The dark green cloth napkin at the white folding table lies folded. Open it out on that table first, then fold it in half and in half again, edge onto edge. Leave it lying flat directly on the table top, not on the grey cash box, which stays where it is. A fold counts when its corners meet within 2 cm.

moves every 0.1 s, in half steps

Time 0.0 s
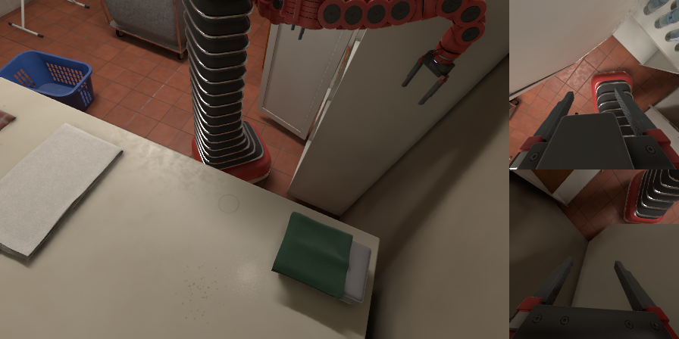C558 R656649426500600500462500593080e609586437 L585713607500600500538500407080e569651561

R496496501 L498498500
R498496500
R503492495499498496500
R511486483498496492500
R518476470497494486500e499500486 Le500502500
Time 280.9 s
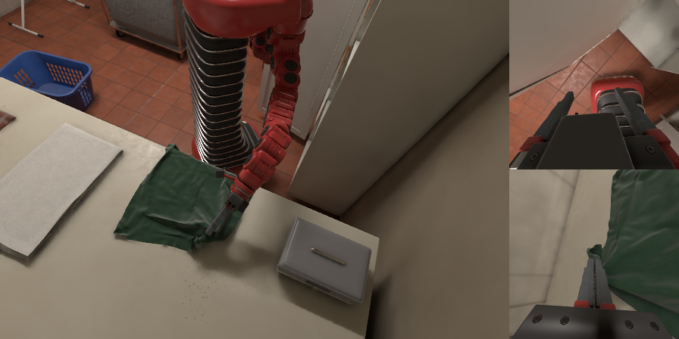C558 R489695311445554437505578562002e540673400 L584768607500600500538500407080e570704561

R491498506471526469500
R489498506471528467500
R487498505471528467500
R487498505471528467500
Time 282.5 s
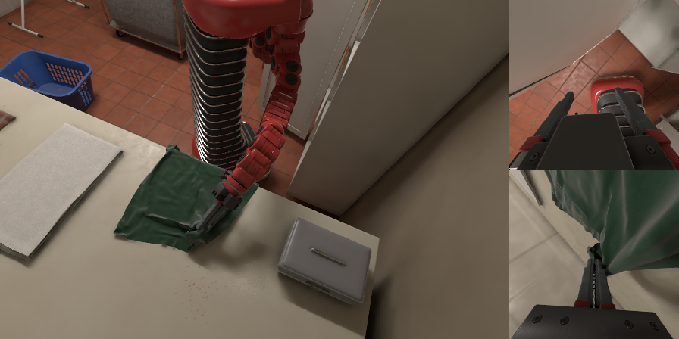C558 R482696314442552437573567486002e537675402 L584768607500600500538500407080e570704561

R496498503
hold
hold
hold
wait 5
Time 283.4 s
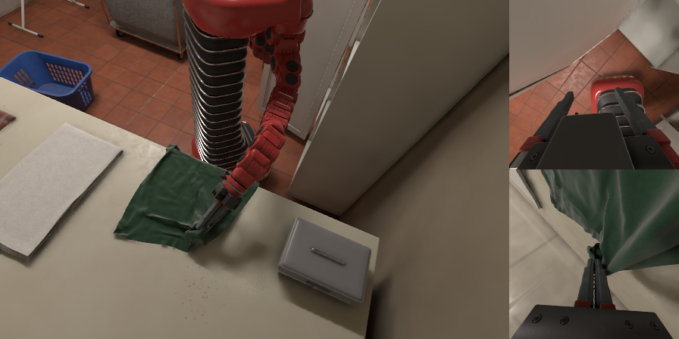C558 R482696314441552438574565485002e537675402 L584768607500600500538500407080e570704561

R507502496508490509500
R514504491514480518500
R519504486522472526500
R521504483523468530500
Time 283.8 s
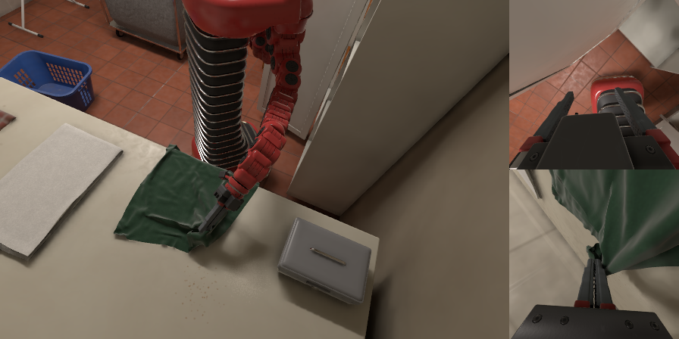C558 R485697313443551436569572497002e538676402 L584768607500600500538500407080e570704561

R521504483525468530500
R521506483525468530500
R521506481525466530500
R522506479525466530500
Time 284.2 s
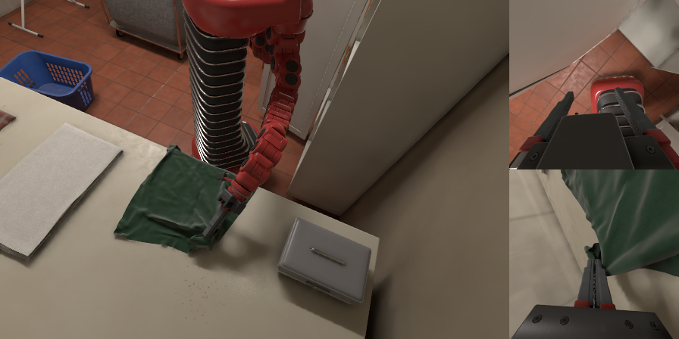C558 R488698310446551433556581518002e539676402 L584768607500600500538500407080e570704561

R522506477523466532500
R521506475521468532500
R519506474520468535500
R519506472518468535500
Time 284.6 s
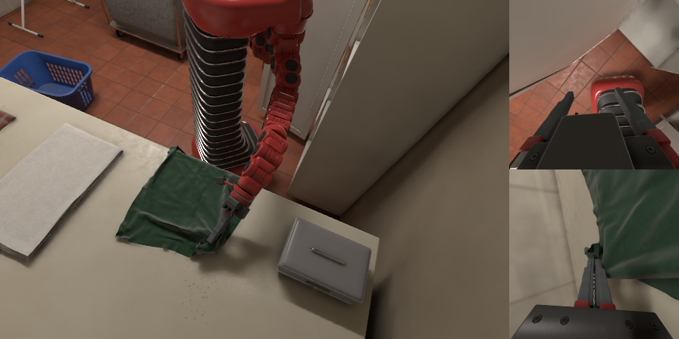C558 R491700306449550430536586536002e539676400 L584768607500600500538500407080e570704561

R516506470516468538500e500508492
R516504470516468536500
R514506470516468536500
R513508473516468536500
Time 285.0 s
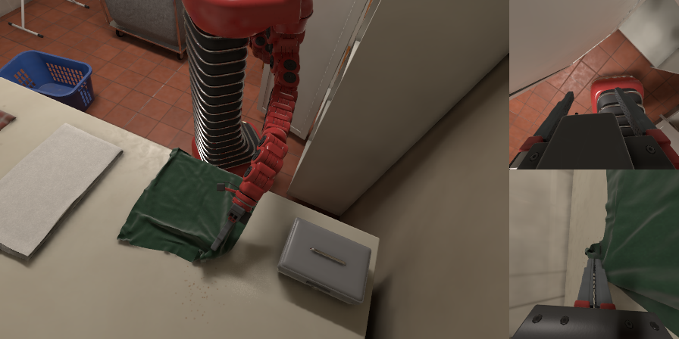C558 R494701301451547426513587547002e539676399 L584768607500600500538500407080e569703561

R511510473516468538500
R508512478518468537500
R506512480518470539500
R503516485520472539500
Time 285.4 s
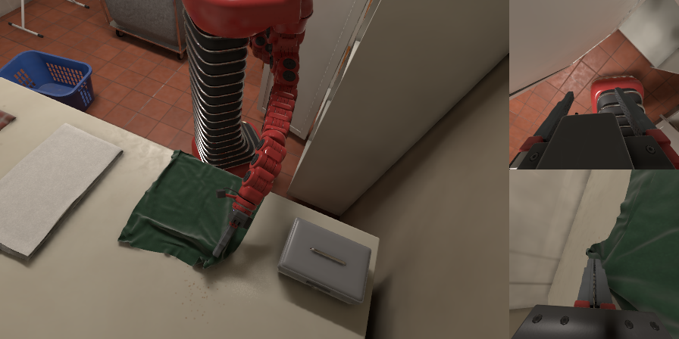C558 R495703297454545423487582556002e539675398 L584768607500600500538500407080e569703561

R500520490520474539500
R496516493518474539500e495500497
R497516495520474539500e492502500
R497516496520474539500
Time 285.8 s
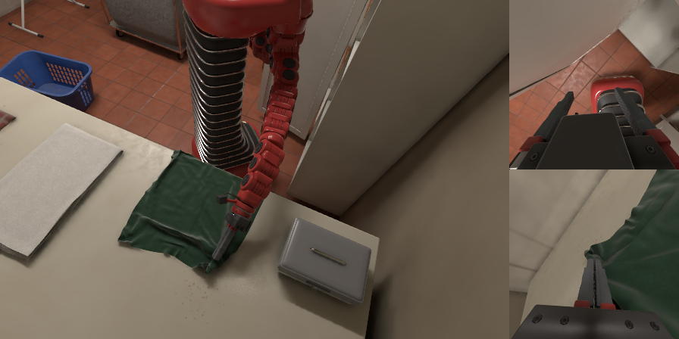C558 R495706296456544422463570561002e538675398 L584768607500600500538500407080e570704561

R497512496520474539500
R499510496520474539500
R500510498520474539500
R500514500521476541500
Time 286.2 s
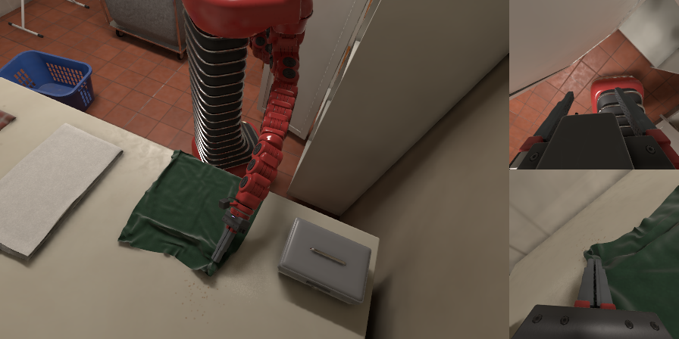C558 R495708295457544421442554561002e537674397 L584768607500600500538500407080e570704561

R500514500521476541500
R500510498520476539500
R498508500516482527500
hold
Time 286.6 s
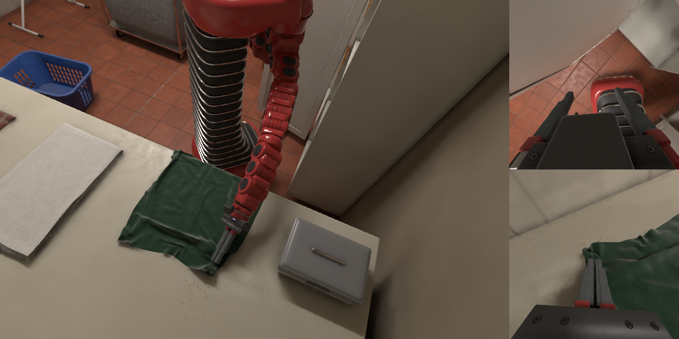C558 R495710295458544420428537559002e537672397 L584768607500600500538500407080e570704561

hold
hold
hold
hold
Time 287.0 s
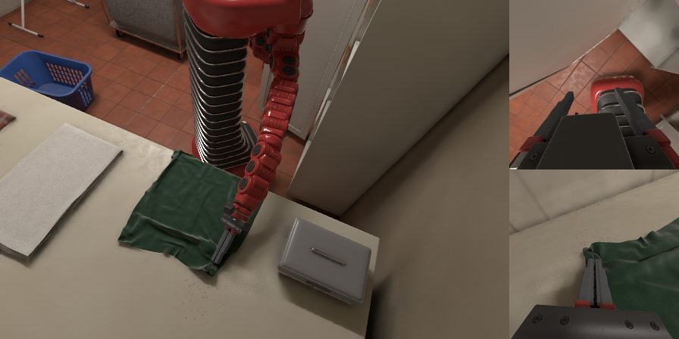C558 R495710295458544420426534558002e537671396 L584768607500600500538500407080e570704561

R501490504494508489500
R501482504487516476500
R503474505480524465500
R503470505478526462500
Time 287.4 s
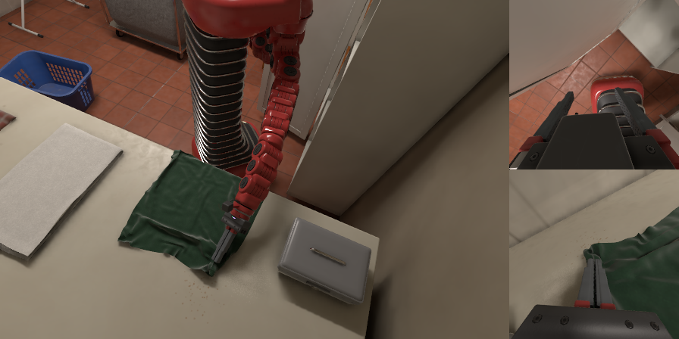C558 R495708295457544421435546560002e538671397 L584768607500600500538500407080e570704561

R504470507477528460500
R502474510477528460500
R500474508477528460500
R498482511477528460500
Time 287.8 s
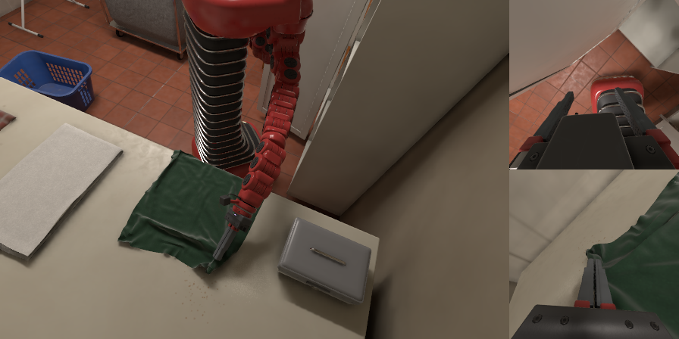C558 R496705296456544422453563562002e539673397 L584768607500600500538500407080e570704561

R499478506477526460500
R499482506477526458500
R499486506477524458500
R499486506477524458500
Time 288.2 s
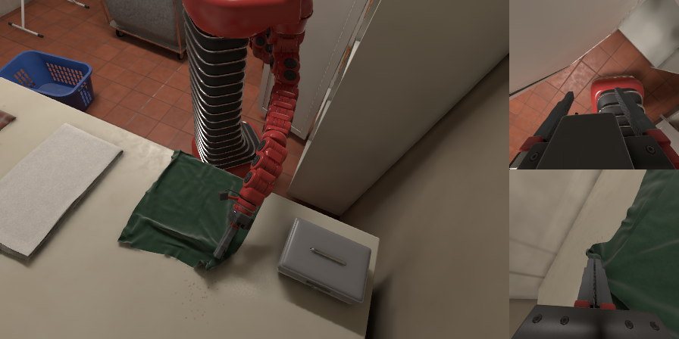C558 R496702297454544423480579557002e540674398 L584768607500600500538500407080e570704561

R499484504477524458500
R499484504477526458500
R497486507477526458500
R497488507477526458500
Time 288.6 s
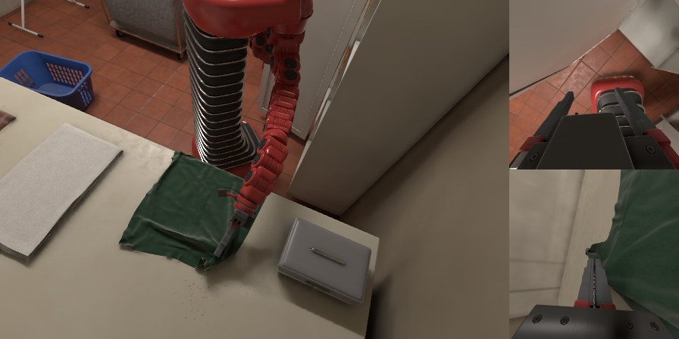C558 R496701297454545423502587549002e540673398 L584768607500600500538500407080e570704561

R497490507475524460500
R497492505477524458500
R495494505477524458500
R495494507477526458500
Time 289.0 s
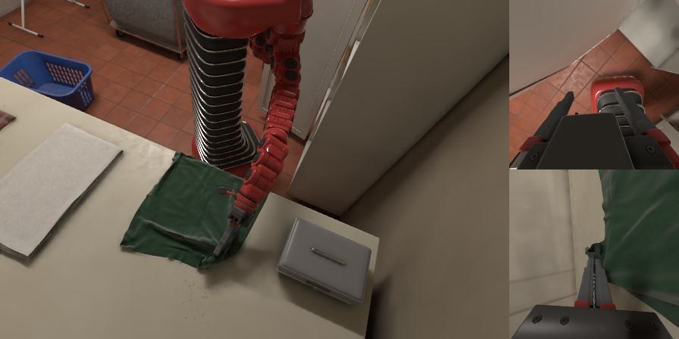C558 R496699298454545423530589535002e540673398 L584768607500600500538500407080e570704561

R491494508477526460500
R489496508475526460500
R487500507475526460500
R487504507476526462500
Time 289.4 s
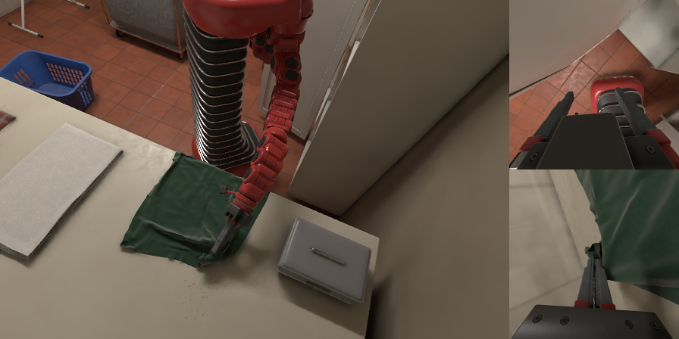C558 R495699299453545424552584518002e540673398 L584768607500600500538500407080e570704561

R489504506482520471500
hold
hold
hold
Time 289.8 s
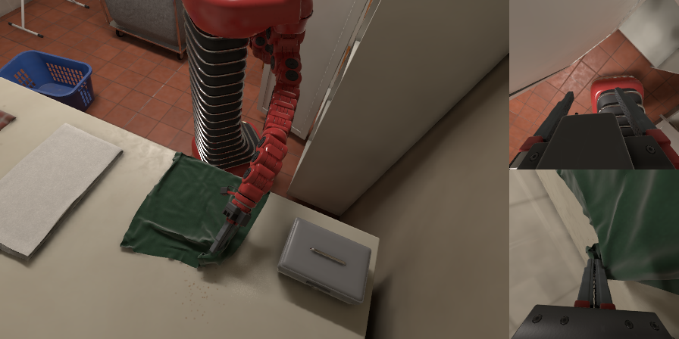C558 R494700299452545425561579509002e540673399 L584768607500600500538500407080e570704561

hold
hold
R491486508496508489500
R483476516489516478500
R474470524485524468500
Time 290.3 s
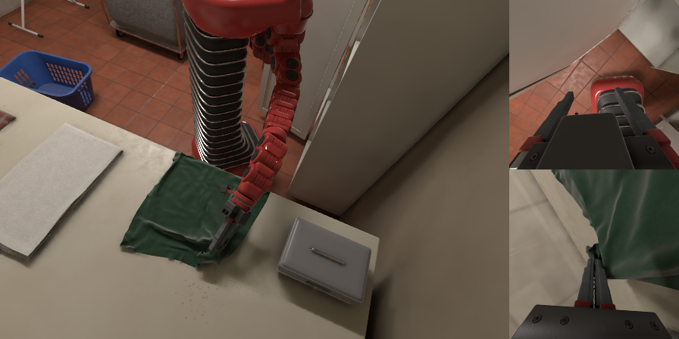C558 R493698300452546425566575504002e540673399 L584768607500600500538500407080e570704561

R469474527483528467500e489494506
R465480530483532467500
R465488528483532467500
R474494522487524476500
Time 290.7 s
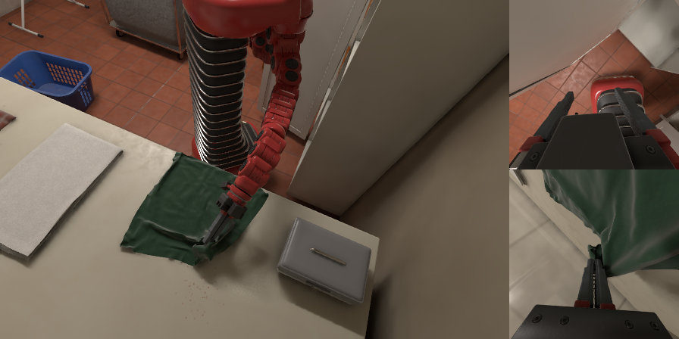C558 R488695304448548429577562486002e538672399 L584768607500600500538500407080e570704561

R484498513493514485500
hold
hold
hold
hold
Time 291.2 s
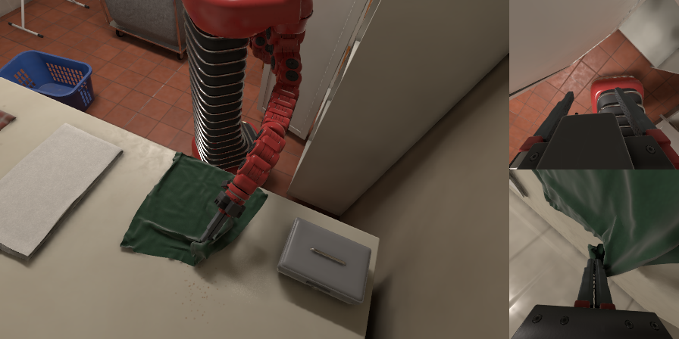C558 R487695305448549430579559481002e538671400 L584768607500600500538500407080e570704561

R514516489502494500500
R530536477502488500500
R541558471504482501500
R543564471507478505500
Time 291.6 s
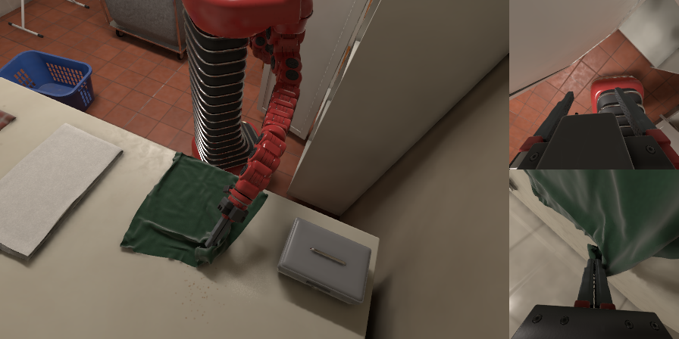C558 R491701302451550428580559487002e539671399 L584768607500600500538500407080e570704561

R531560481515474513500e497514495
R516544490519472523500e495510497
R505524497521472530500e496506499
R500514500524472536500e496502499
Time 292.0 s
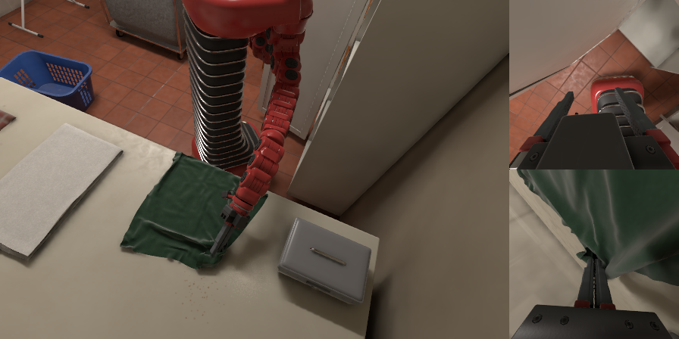C558 R494708300456551427573568504002e538673398 L584768607500600500538500407080e570704561

R500508502524472538500
R498504502524472538500
R497502505522472538500
R497500505522472538500
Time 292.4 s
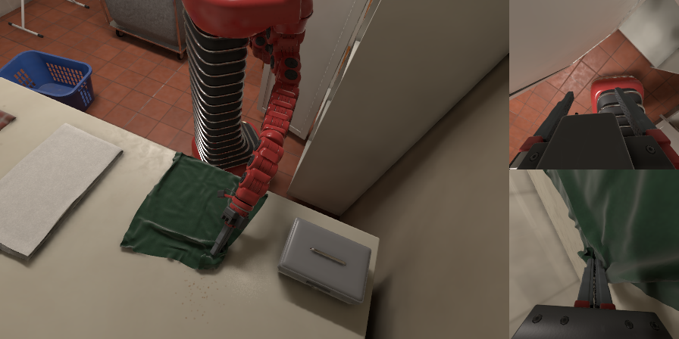C558 R494709300456552427556580523002e538674398 L584768607500600500538500407080e570704561

R497500505523472540500
R496500503523474540500e506488499
R495500503523474540500
R496500503522474538500
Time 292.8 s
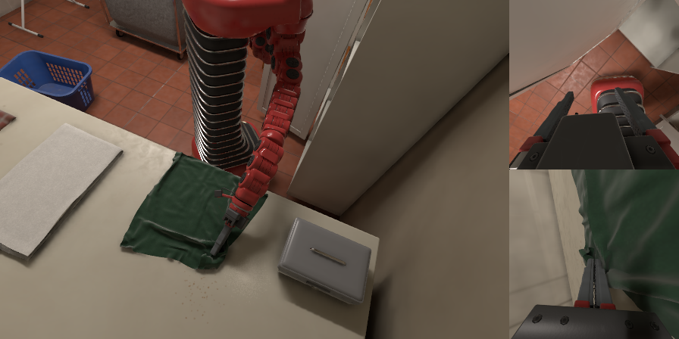C558 R494710300456551427537585538002e539673398 L584768607500600500538500407080e570704561

R498498502522472538500
R497502505524472538500
R497502505524472538500
R496498503522472538500
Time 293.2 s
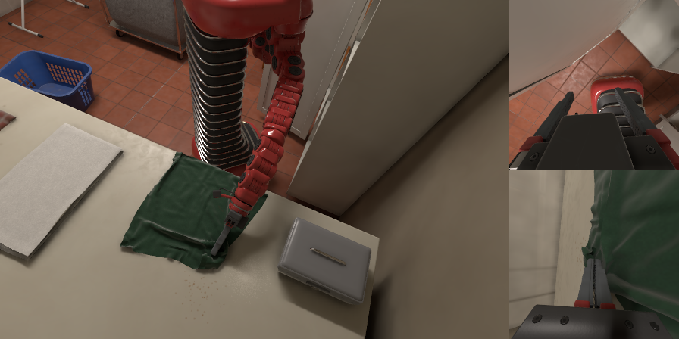C558 R494710300456551426513585552002e539669398 L584768607500600500538500407080e570704561

R498500502524474538500
R498502502525474540500
R498498502523472540500
R496500503523472540500
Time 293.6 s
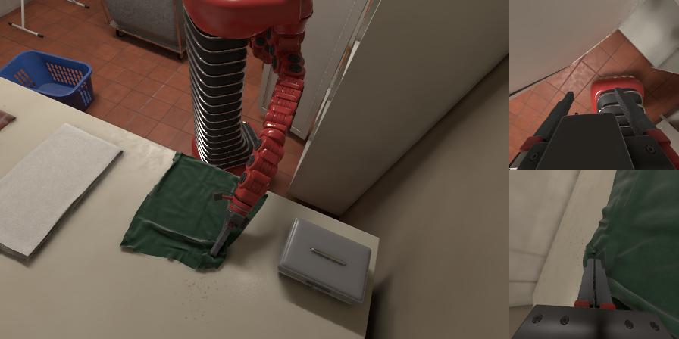C558 R493711301456551427484576563002e539666397 L584768607500600500538500407080e570704561

R498500502522472538500
R500498502524472538500
R498500502524472538500
R500502502524472538500
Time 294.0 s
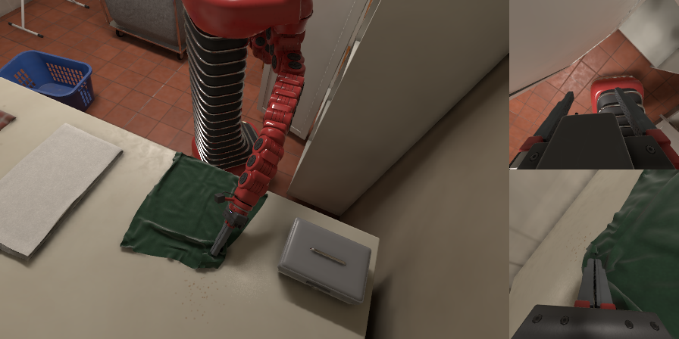C558 R494711301456552427460562568002e538663397 L584768607500600500538500407080e570704561

R500502500524472538500
R500498498522472538500
R502498498523472540500
R501498496521472541500
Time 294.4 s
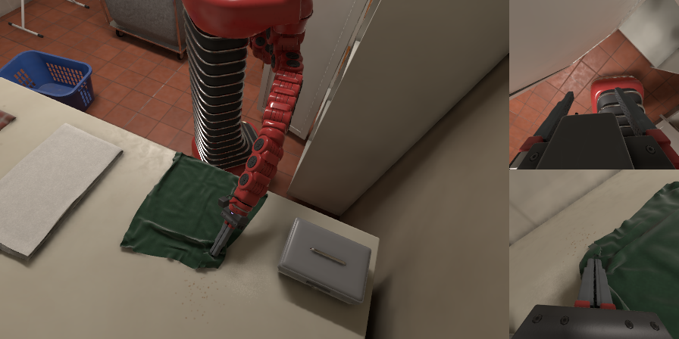C558 R494711300456551427442546567002e537661396 L584768607500600500538500407080e570704561

R505498495519472541500
R507498492517472541500
R507500492516472539500
R506500491516472539500
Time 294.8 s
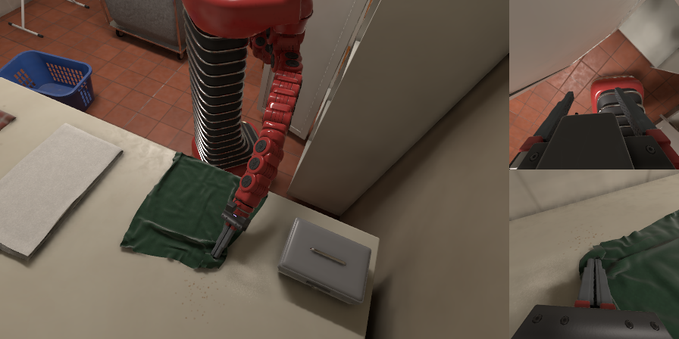C558 R495711299456549425425525561002e537661396 L584768607500600500538500407080e570704561

R508500490519472541500
R508498490516472539500
R507498494512478528500
R504498497508488517500
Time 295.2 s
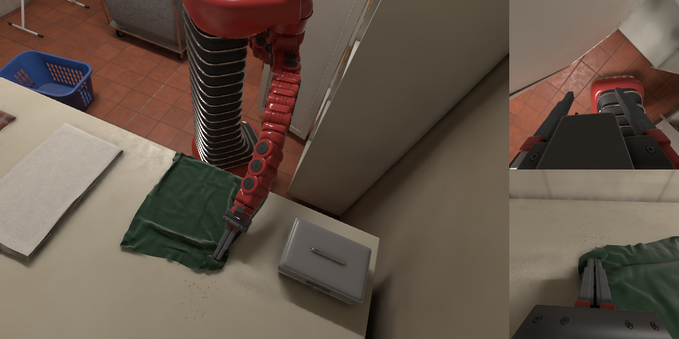C558 R496712298457547423414503550002e537662396 L584768607500600500538500407080e570704561

R500496500
hold
hold
hold
R510498498500500500528
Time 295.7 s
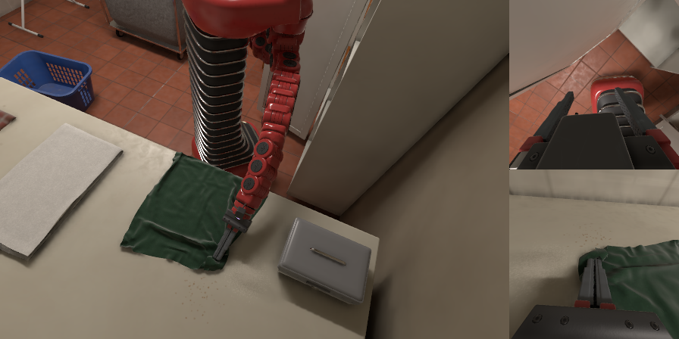C558 R496711297457547423413500549002e537662396 L584768607500600500538500407080e570704561

R519498494
R519498494
hold
hold
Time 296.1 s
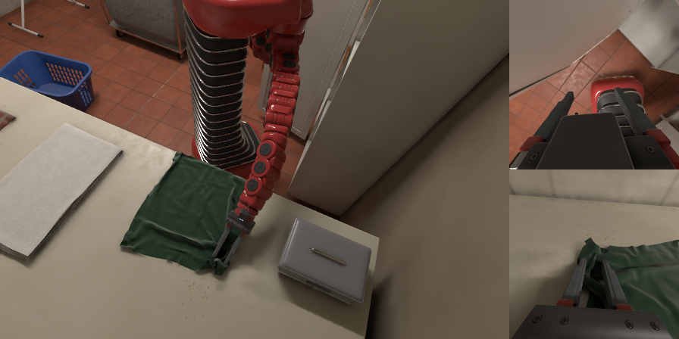C558 R499711296457547423413500549030e538662395 L584768607500600500538500407080e570704561

hold
hold
hold
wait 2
R502478510502498498500
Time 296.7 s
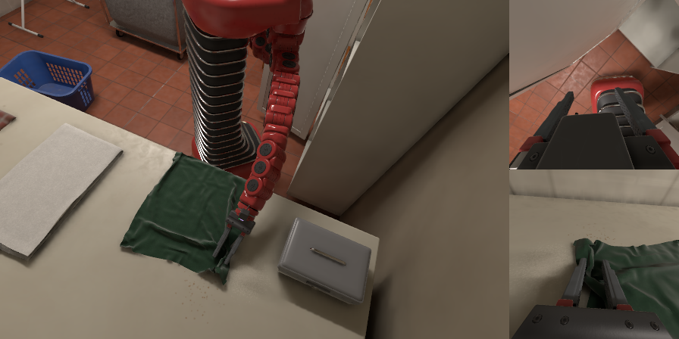C558 R499711296457547423413500549030e538662395 L584768607500600500538500407080e570704561

R506460517503498495500
R510448529507498494500
R512450536511500494500e505416515
R513454540515500493500e515436521
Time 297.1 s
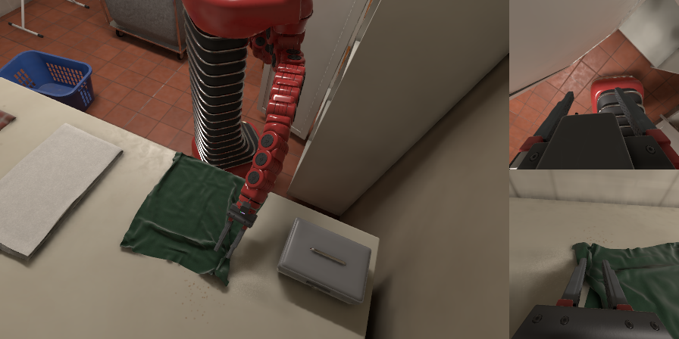C558 R500705299458550424412500548030e539653397 L584768607500600500538500407080e570704561

R513456544516502490500e528460527
R516462546516500490500e532478528
R514472538513500493500e532492524
hold
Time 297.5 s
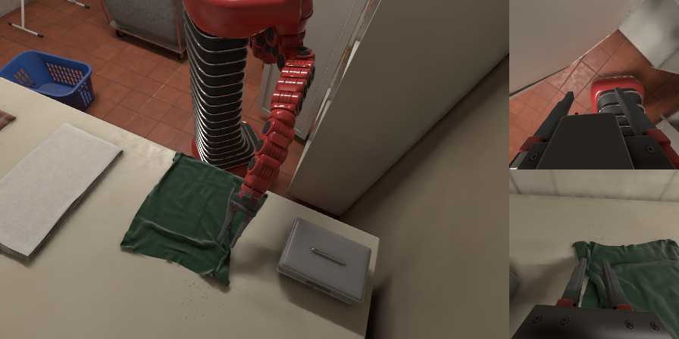C558 R502699306461558428412501548030e542647401 L585768607500600500538500407080e570704561

hold
hold
R498498502
hold
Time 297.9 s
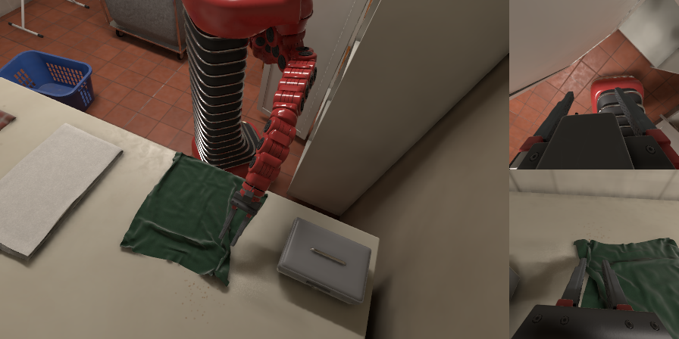C558 R503698306461558429412500548030e544647402 L584768607500600500538500407080e570704561

R498500500
R490504482493500504500
R481512459487500507500
R476520444482500510500
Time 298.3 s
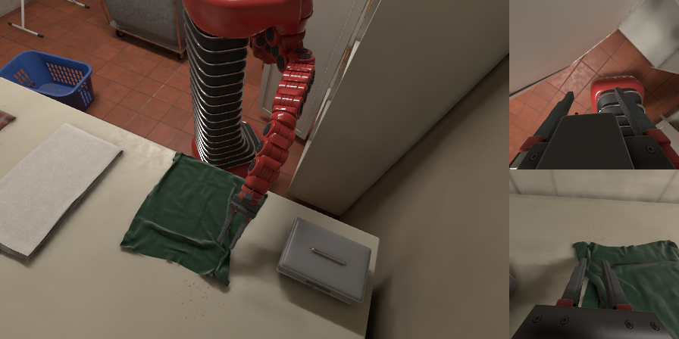C558 R501699303460555427413500548030e544650400 L585768607500600500538500407080e570704561

R475526438478500513500
R477530439478500513500e472626473
R486548454481500508500e464620485
R494558471e457580491
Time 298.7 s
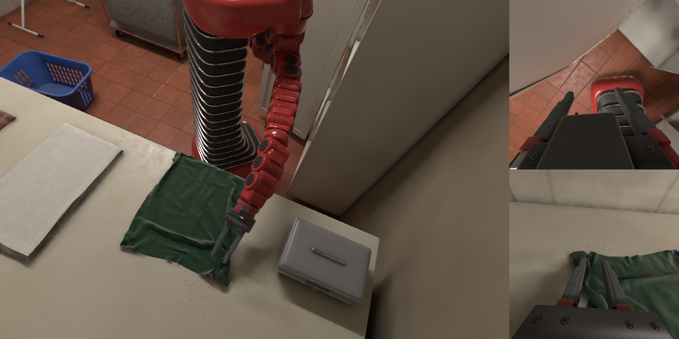C558 R498704294456546423413499549030e540666396 L584768607500600500538500407080e570704561

R499550486492498500500
hold
R502510498
hold
